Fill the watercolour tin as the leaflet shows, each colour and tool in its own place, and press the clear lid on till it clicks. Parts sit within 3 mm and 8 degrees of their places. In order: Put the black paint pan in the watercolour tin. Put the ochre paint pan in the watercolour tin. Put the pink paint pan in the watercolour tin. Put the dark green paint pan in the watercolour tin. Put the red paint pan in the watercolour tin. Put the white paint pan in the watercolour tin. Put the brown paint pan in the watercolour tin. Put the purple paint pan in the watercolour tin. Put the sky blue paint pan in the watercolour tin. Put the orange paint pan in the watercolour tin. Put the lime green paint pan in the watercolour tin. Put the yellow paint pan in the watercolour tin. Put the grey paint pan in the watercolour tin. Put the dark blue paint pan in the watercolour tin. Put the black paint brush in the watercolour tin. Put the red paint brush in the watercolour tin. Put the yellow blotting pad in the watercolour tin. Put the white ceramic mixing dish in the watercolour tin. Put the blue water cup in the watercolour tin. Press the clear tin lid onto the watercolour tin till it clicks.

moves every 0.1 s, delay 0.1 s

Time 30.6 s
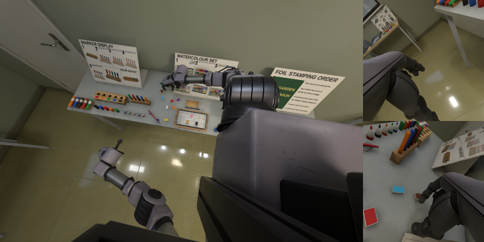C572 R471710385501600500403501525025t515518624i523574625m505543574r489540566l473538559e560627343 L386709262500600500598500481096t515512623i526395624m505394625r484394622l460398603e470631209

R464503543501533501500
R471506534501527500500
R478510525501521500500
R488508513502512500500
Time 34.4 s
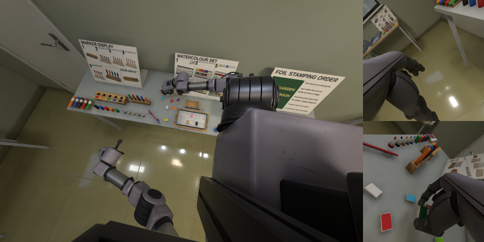C572 R472710371493599512400494497013t514527624i522566625m505545563r488542556l473539552e567628338 L386709262500600500598500481096t515512623i526395624m505394625r484394622l460398603e469631209

R527500450502467504500
R527499449502467504500
R527499450501467505500
R527500450500467505500
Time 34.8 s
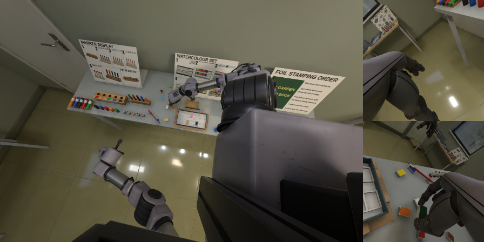C572 R484710349482598511413489451013t514527624i522567625m505545563r488543555l472540551e577618342 L386709262500600500598500481096t515512623i526395624m505394625r484394622l460398603e470631209

R527500449500467505500
R527502450499467505500
R522508459499471504500
R516512471498478503500
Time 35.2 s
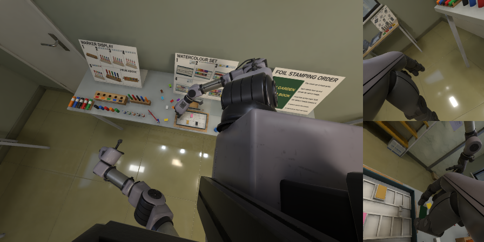C572 R495710328472596501447485417013t514527624i522566625m505545563r488543555l472540551e581614343 L386709262500600500598500481096t515512623i526395624m505394625r484394622l460398603e470631209

R508509484498488501500
R502504494499495500500
R500501500
hold
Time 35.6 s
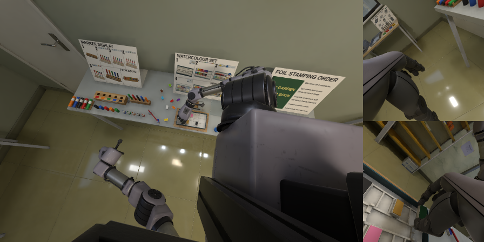C572 R500713320469595493466483408013t514527624i522566625m505545563r488543555l472540551e581619338 L386709262500600500598500481096t515512623i526395624m505394625r484394622l460398603e470631209

hold
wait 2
R500500501
hold
Rt504512497i499487496l500501500
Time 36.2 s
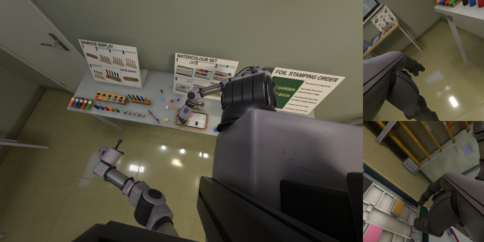C572 R500714320470595493466482408013t514527624i522566625m505545563r488543555l472540551e581619338 L386709262500600500598500481096t515512623i526395624m505394625r484394622l460398603e470631209

hold
hold
R501501500500501501500
R502503501500503502500
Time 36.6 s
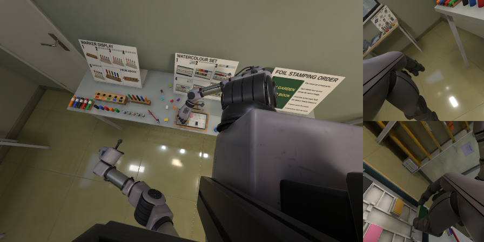C572 R500714320470595493466482408013t516527624i522566625m505545563r488543555l472541551e581619338 L386709262500600500598500481096t515512623i526395624m505394625r484394622l460398603e470631209

R503506500501502504500
R502508499501501506500
R501508499501501504500
R500505501500500500500
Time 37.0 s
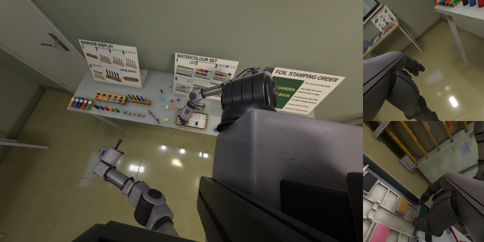C572 R500716320463593495464481408013t516527624i522566625m505545563r488543555l472541551e582620337 L386709262500600500598500481096t515512623i526395624m505394625r484394622l460398603e470631209

R499502502498499493500t501512497
R499501503497498486500
R497501501500498480500
R495502500504498479500t502509498i499491497
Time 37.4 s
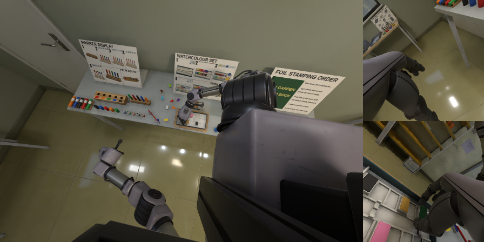C572 R501717320477597492464484408013t514528624i522567625m505545563r488543555l472541551e580623336 L385709262500600500598500481096t515512623i526395624m505394625r484394622l460398603e470631209

R496501499504499486500t501503499i500497499
Rt501500500i500501500
Rt500499500
Ri500501500
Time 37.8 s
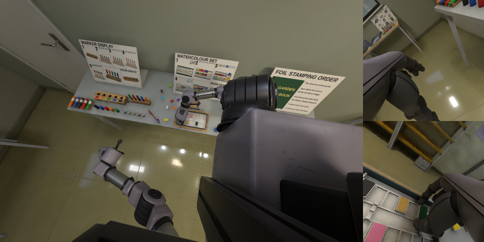C572 R500718320493600496463494407015t515526624i522568625m505545563r488543555l472541551e576629331 L386709263500600500598500481096t515512623i526395624m505394625r484394622l460398603e470631209

Rt500499500i500501500
Rt500497500i500503500
Ri500504500
Ri500504500
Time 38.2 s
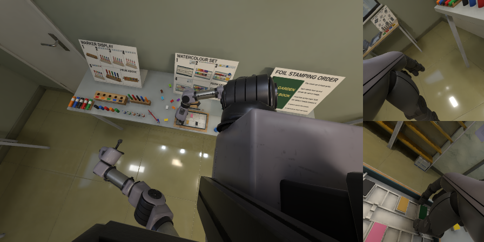C572 R500718320493600496463494407018t515524624i522569625m505545563r488543555l472541551e576629331 L386709262500600500598500481096t515512623i526395624m505394625r484394622l460398603e470631209

Ri500504500
hold
R500498500i500504501
R500496499
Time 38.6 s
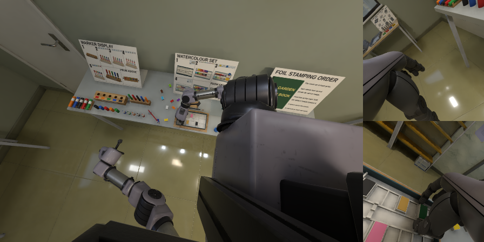C572 R500717321493600496463494407019t514523624i523570625m505545563r488543555l472541551e576629331 L386709262500600500598500481096t515512623i526395624m505394625r484394622l460398603e470631209

R500497499
hold
hold
hold
R496492508500504499500
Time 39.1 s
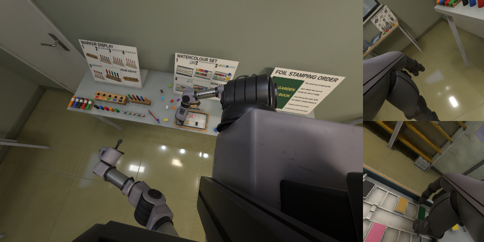C572 R500716320493600496463494407020t514523624i523572625m505545563r488543555l472541551e577628332 L386709262500600500598500481096t515512623i526395624m505394625r484394622l460398603e470631209

R490486519500509498500t500498500i500503500m500500501r500500501
R483489534501515498500t500496500m500499505r500498505l500498504
R478497544501519498500m500500506r500499505l500499504
R475500549501522498500m500500506r500499505l500499504
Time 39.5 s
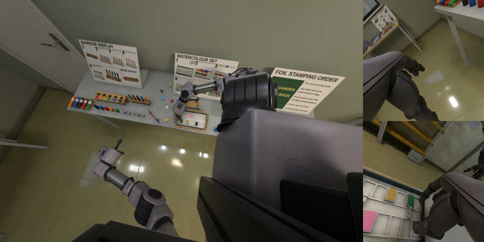C572 R495712331495600498448496415024t514520624i523574626m505544566r488542558l472539553e575623339 L386709263500600500598500481096t515512623i526395624m505394625r484394622l460398603e470631209

R473500551501523498500i500499500m500500506r500499505l500499504
R475500550501522498500m500499505r500499505l500499504
R475500549501522498500l500499503
R479501542501519498500l500499502
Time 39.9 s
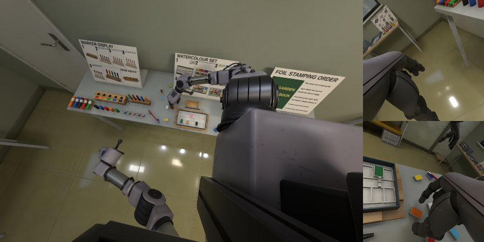C572 R484713353499600499423498436024t514519624i523574626m505543573r489541565l473538558e566622345 L386709262500600500598500481096t515512623i526395624m505394625r484394622l460398603e470631209

R483503532501515498500
R491503518500508499500
R497501505500503500500
hold
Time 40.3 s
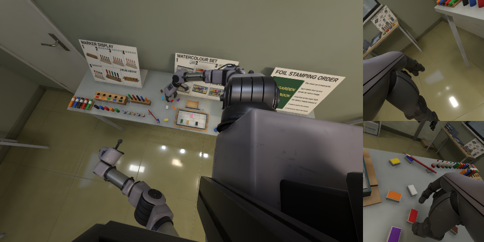C572 R478713364501600499413500451024t514519624i523574626m505543574r489541566l473537559e559625345 L385709262500600500598500481096t515512623i526395624m505394625r484394622l460398603e470631209

hold
R500508499501499500500
R500516499501498501500
R500517499
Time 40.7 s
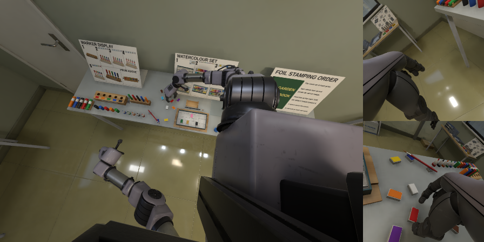C572 R478715364500600500413500451024t514519624i523574626m505543574r489541566l473537559e559626344 L386709263500600500598500481096t515512623i526395624m505394625r484394622l460398603e470631209

R500512500
R500506501
R500503500t501501500i500499500
Rt501505500i500495500
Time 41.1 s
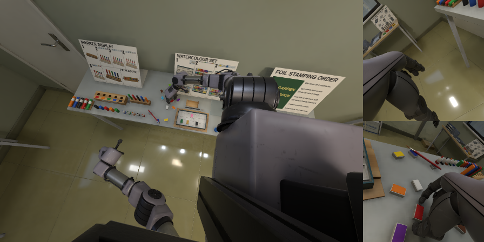C572 R478720364500600500413500450024t514519624i523574626m505543574r489541566l473537559e556630341 L386709262500600500598500481096t515512623i526395624m505394625r484394622l460398603e470631209

Rt500508500i499492500
R500500501i500496500
Rt500504499i500496499
Rt501507498i499491497m500500497r500500498l500500498
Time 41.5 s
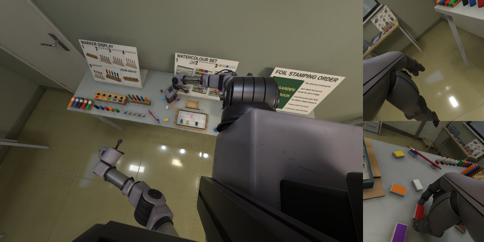C572 R478720364500600500413500450015t515525624i522568626m505543574r489541566l473537559e556630341 L386709262500600500598500481096t515512623i526395624m505394625r484394622l460398603e470631209

R501498499501499500500t501511497i499487496r500500497
R505486495502495500500i499489497m500500497l500500497
R511475489503491501500t502511498m500500497r500500497
R524479478505485501500m500500497r500500497l500500498
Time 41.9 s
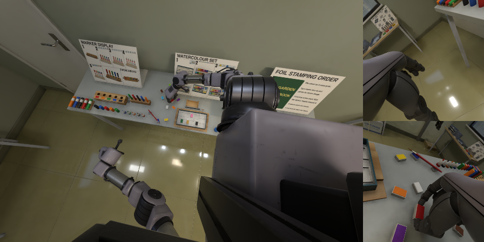C572 R479716363499600503416501446013t514526623i522566625m505543570r489541563l473537557e558628343 L385709262500600500598500481096t515512623i526395624m505394625r484394622l460398603e470631209

R535489466506480502500m500500497l500500498
R540497460506478503500m500500497r500501497l500500498
R542499459506477504500
R542501460506477504500m500500497r500501497l500501498
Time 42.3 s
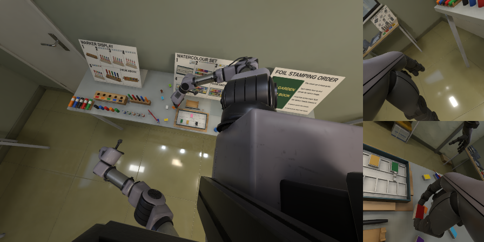C572 R494711349494599511435504424013t514527624i522566625m505543566r488541559l473537554e572615347 L386709262500600500598500481096t515512623i526395624m505394625r484394622l460398603e469631209

R540503462506478504500
R534506468505481504500
R526508475503485503500m500501499r500501499l500501499
R514506487501491502500
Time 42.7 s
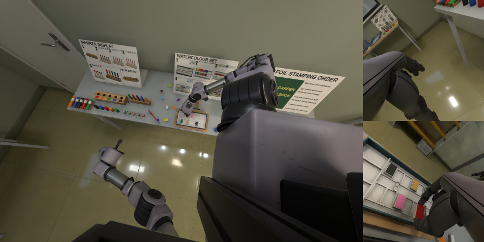C572 R510713334483597516461509408013t514527624i522566625m505543564r488542557l473538552e583609345 L386709262500600500598500481096t515512623i526395624m505394625r484394622l460398603e469631209

R504502496
Rm500501499l500501499
hold
R500501500
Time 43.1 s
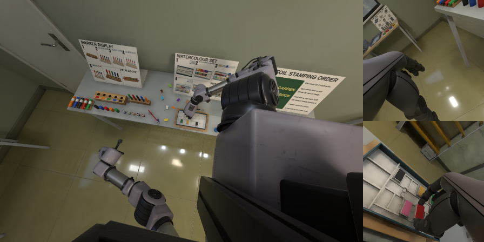C572 R512714332481597516465509407014t514527624i522566625m505545563r488543556l472540551e586610342 L386709262500600500598500481096t515512623i526395624m505394625r484394622l460398603e470631209

R499504501499501499500
R499508501499502499500
R498508500
R500505499
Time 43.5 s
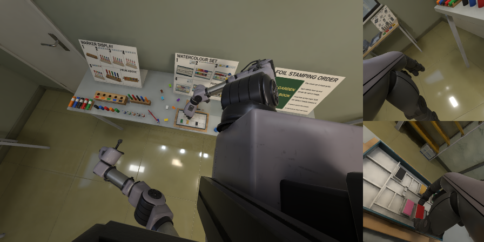C572 R511716332482597515464508407014t514527624i522566625m505545563r488543556l472540551e586612341 L386709262500600500598500481096t515512623i526395624m505394625r484394622l460398603e470631209

R501502499499501499500
R502501498498501497500
R500502500494501491500
R497503502491501486500t502508498i499492498
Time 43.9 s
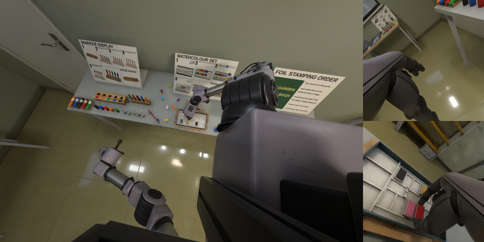C572 R512717331486598513463507407014t514526624i522566625m505545563r488543556l472540551e585614339 L386709262500600500598500481096t515512623i526395624m505394625r484394622l460398603e470631209

R497502502494501489500t501503499i500498499
Rt500501500i500501500
Rt500499500i500501500
R500501500500500500500i500501500
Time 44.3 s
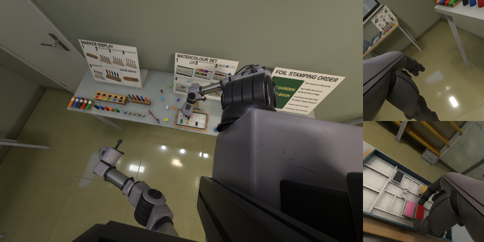C572 R511718332498600506463505407015t514526624i522567625m505545563r488543556l472540551e580618339 L386709262500600500598500481096t515512623i526395624m505394625r484394622l460398603e470631209

Rt500498500i500501500
Rt500497500i500502500
Ri500502500
Ri500501500
R501498500t501497500
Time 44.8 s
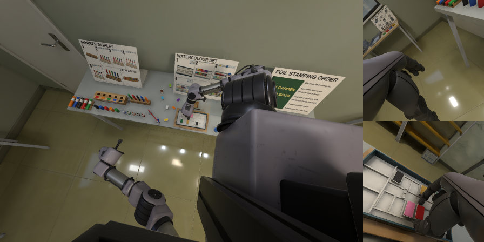C572 R511718331498600506463505407017t514525624i522569625m505545563r488543556l472540551e580618339 L386709262500600500598500481096t515512623i526395624m505394625r484394622l460398603e470631209

R501496500t501496500
hold
hold
Rt500498501
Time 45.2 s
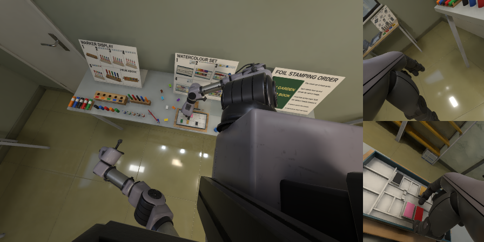C572 R512717331498600506463505407020t515522623i522569625m505545563r488543556l472540551e581617340 L386709262500600500598500481096t515512623i526395624m505394625r484394622l460398603e470631209

hold
R498498501t499499501
R492492504499499500500
R483487508499498500500t499497500i500501500
R468490514499497499500i500503501m500499505r500498504l500499503
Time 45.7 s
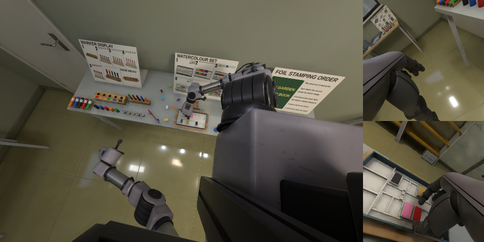C572 R510715332498600505463504407021t514521624i522569625m505545563r488543556l472540551e580616342 L386709262500600500598500481096t515512623i526395624m505394625r484394622l460398603e470631209

R456497518498497499500t500498500i500504501m500499506r500497506l500499504
R450500520498496499500t501499500m500500506r500498507l500499505
R450500521498496499500m500500506r500499506l500499505
R450500522499496499500i500501500m500499505
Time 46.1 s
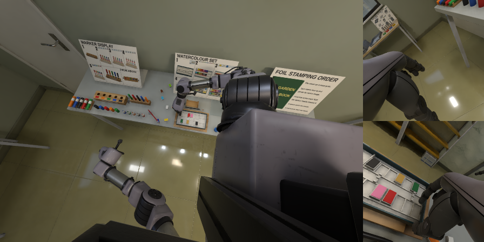C572 R494713339499600503468502405024t514519624i523573626m505544568r489540562l473539555e566626341 L385709262500600500598500481096t515512623i526395624m505394625r484394622l460398603e470631209

R452500521499496499500m500499504r500500502l500499503
R457500517499497500500
R466500513499497500500
R481500508
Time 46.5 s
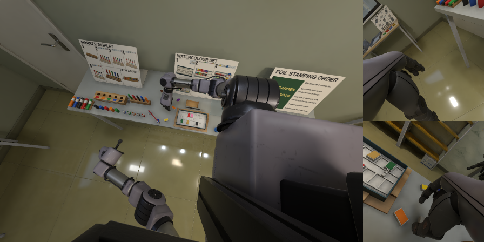C572 R473713348500600500473500404025t515519624i523574626m505543574r489540566l473538559e542636336 L385709262500600500598500481096t515512623i526395624m505394625r484394622l460398603e470631209

hold
hold
hold
R501508500501502500500
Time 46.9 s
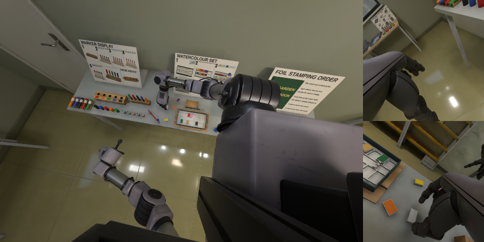C572 R468713349500600499475499403025t515519624i523574626m505543574r489540566l473537560e535637335 L386709262500600500598500481096t515512623i526395624m505394625r484394622l460398603e470631209

R502516500501504500500
R502517499
R500512500
R500507501501500500500
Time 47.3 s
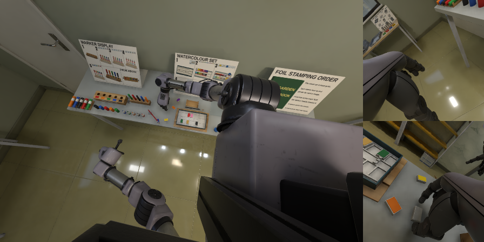C572 R469718349500600500472500404025t515519624i523574626m505543574r489540566l473537560e534638333 L386709262500600500598500481096t515512623i526395624m505394625r484394622l460398603e470631209

R500503501
hold
hold
Rt500502500i500498500
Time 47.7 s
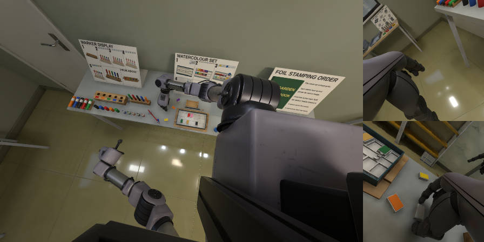C572 R469720350500600501472501404025t515519624i523574626m505543574r489540566l473537560e532639332 L386709262500600500598500481096t515512623i526395624m505394625r484394622l460398603e470631209

Rt500505500i499494500
Rt500509500i499491500
Rt500509500i499494500
R500501500t500504500i499494500
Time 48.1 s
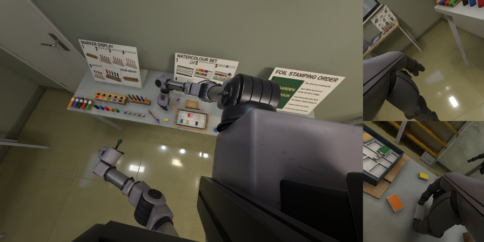C572 R469720350500600501472501404015t515525624i522567626m505543574r489540566l473537560e532639332 L386709262500600500598500481096t515512623i526395624m505394625r484394622l460398603e470631209

Rt501501499i500495498
Rt501506498i499490497m500500498r500500498l500500498
Rt502512497i499487496m500500497r500500497
R501498500t501513497m500500497r500500497l500500497
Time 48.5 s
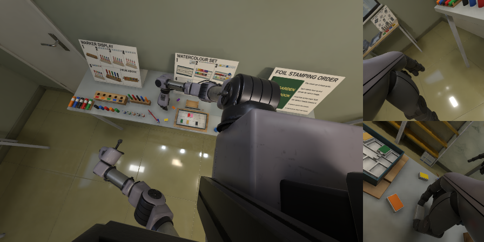C572 R469720350500600501472501404014t515525624i522565625m505543573r489540565l473538559e532639332 L386709262500600500598500481096t515512623i526395624m505394625r484394622l460398603e470631209

R504485498501501502500t502513497m500500497r500500497
R510474495503501503500t502513497m500500497r500500497l500500498
R526476487505502505500i499488496m500500497r500500497l500500498
R539484478505503508500
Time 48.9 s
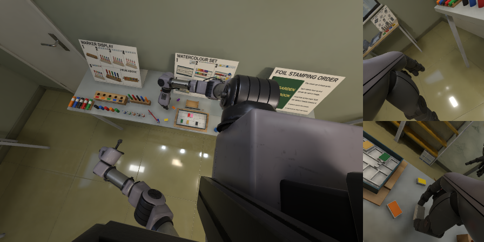C572 R472713348497600504470503405013t514526624i522565626m505543569r489540560l473537556e541637335 L385709263500600500598500481096t515512623i526395624m505394625r484394622l460398603e470631209

R546494472505503508500m500500497r500501497l500500498
R546500472505502508500
R538507476504502508500t503513497m500500497l500501498
R527512484504502506500r500501499l500501498
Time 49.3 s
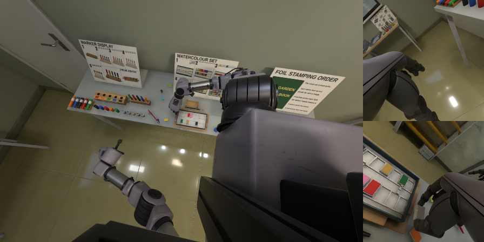C572 R490711337486598513466508406013t514526624i522565625m505543566r488541557l473538554e570625340 L386709262500600500598500481096t515512623i526395624m505394625r484394622l460398603e470631209

R513509492502501503500
R504503497m500501499r500501499l500501499
hold
R500500500
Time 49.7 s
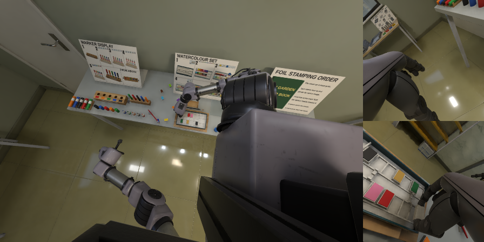C572 R495714335482597516464509407014t514526624i522565625m505544564r488542556l473539552e578622338 L385709262500600500598500481096t515512623i526395624m505394625r484394622l460398603e470631209

Rm500501499r500501500l500501499
hold
R500500500
R501500499499501501500
R501502499
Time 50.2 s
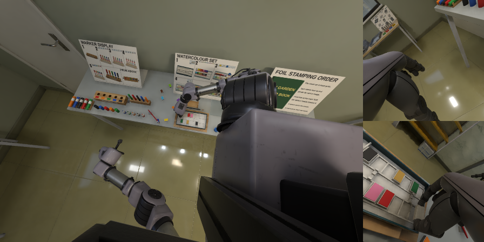C572 R495714334482597516464508407014t514526624i522565625m505545563r488543556l472540551e577622338 L386709262500600500598500481096t515512623i526395624m505394625r484394622l460398603e470631209

R500506500
R498508500
R498507500
R501504499500501499500
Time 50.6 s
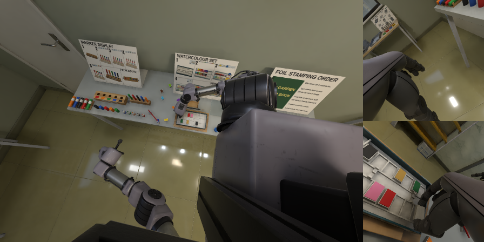C572 R495716334481597515464507407014t514526624i522565625m505545563r488543556l472540551e577624336 L386709262500600500598500481096t515512623i526395624m505394625r484394622l460398603e470631209

R502502498
R501501498496500494500
R498502501492501487500
R497502502492501487500t502507499i500494499
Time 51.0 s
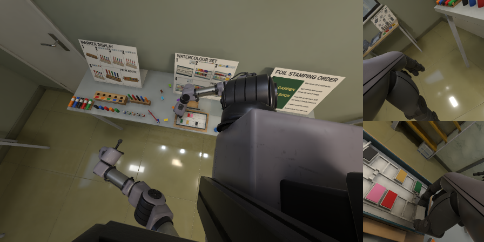C572 R495717334488599512463506407014t514525624i522564625m505545563r488543556l472540551e576626335 L386709263500600500598500481096t515512623i526395624m505394625r484394622l460398603e470631209

R498501500495501493500t500501500i500501500
Rt500499500
R500500499500500499500i500501500
Ri500501500
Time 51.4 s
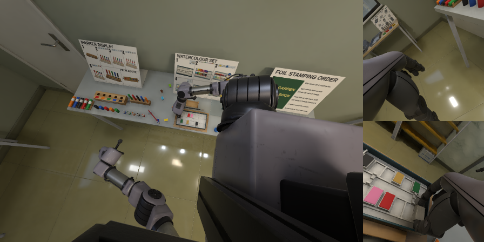C572 R495718334497600506462504407017t514523624i522566625m505545563r488543556l472540551e570629335 L386709262500600500598500481096t515512623i526395624m505394625r484394622l460398603e470631209

R500500500t500499500i500502500
Rt501497500i501504500
Ri500503500
Rt501496500
